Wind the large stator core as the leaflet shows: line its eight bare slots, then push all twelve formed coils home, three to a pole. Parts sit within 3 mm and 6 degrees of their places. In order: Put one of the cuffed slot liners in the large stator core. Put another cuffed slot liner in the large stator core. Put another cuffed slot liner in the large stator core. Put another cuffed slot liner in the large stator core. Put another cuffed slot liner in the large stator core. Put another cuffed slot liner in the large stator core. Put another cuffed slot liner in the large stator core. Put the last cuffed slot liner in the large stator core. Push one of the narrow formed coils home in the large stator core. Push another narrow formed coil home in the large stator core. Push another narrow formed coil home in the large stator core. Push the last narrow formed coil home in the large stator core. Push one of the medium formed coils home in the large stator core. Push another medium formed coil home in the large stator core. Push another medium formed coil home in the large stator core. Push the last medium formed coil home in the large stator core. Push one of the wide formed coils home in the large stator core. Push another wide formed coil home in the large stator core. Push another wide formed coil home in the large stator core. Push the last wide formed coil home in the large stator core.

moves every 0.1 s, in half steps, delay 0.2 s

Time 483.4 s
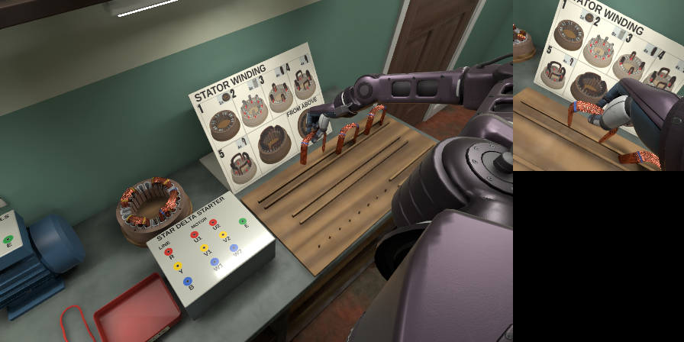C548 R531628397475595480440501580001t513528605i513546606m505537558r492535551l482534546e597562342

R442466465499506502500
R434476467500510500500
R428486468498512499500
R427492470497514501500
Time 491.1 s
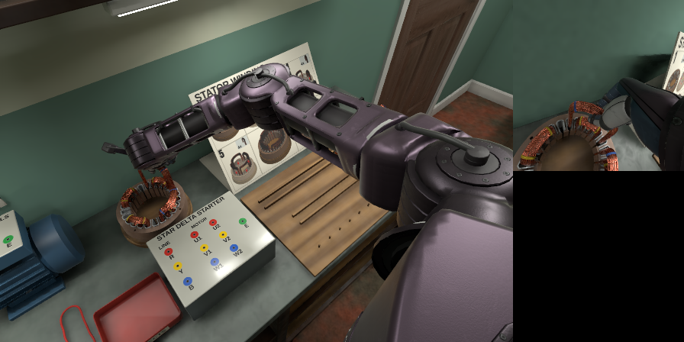C548 R430633378464593506524503597000t513528605i513546606m505537558r492535551l482534546e502567353

R502504497
R502504497501500503500
hold
hold
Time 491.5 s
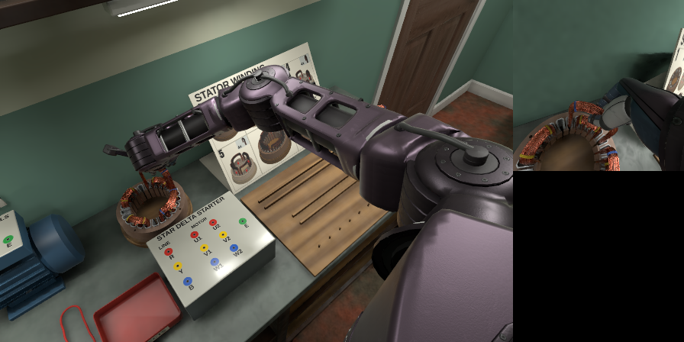C548 R430635377463593506524503597000t513528605i513546606m505537558r492535551l482534546e502568352

hold
hold
hold
hold
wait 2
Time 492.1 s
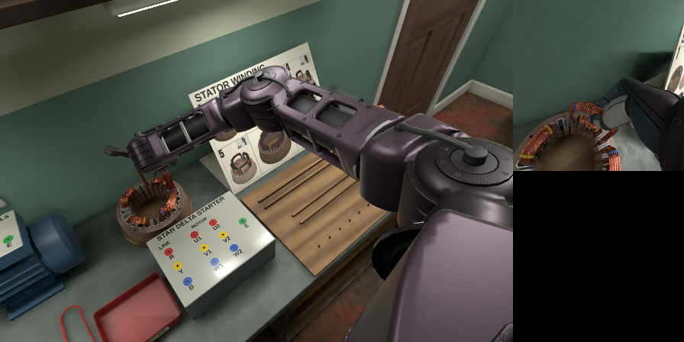C548 R430635378463592506524503597000t513528605i513546606m505537558r492535551l482534546e503569353

R501498498
R503498499
R503498499
R503500499
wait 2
R499500497
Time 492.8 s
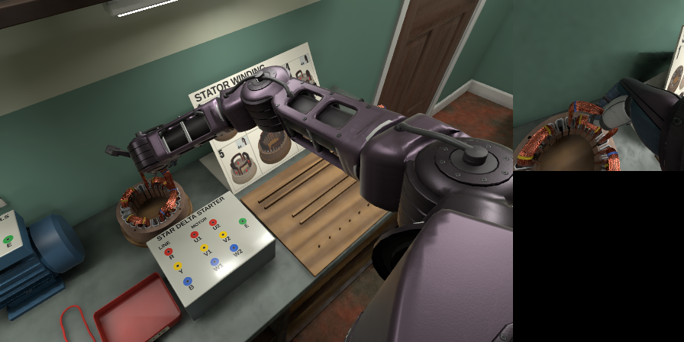C548 R430635378463593506524503597000t513528605i513546606m505537558r492535551l482534546e503569353

R500504496
R500508496503500499500
R502508497
R502510497
R502510497
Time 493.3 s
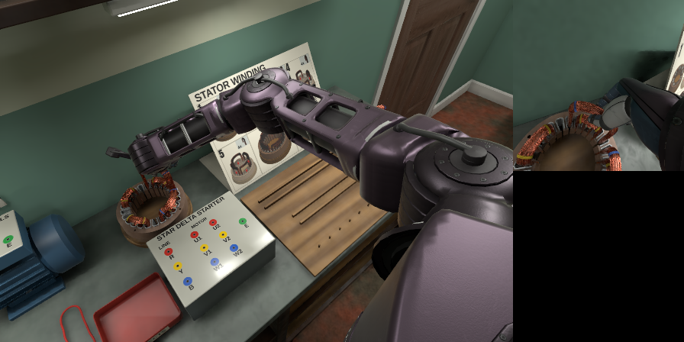C548 R430636378463593506524503597000t513528605i513546606m505537558r492535551l482534546e502570352

R499510497
R499508497
R500508496
R502506497
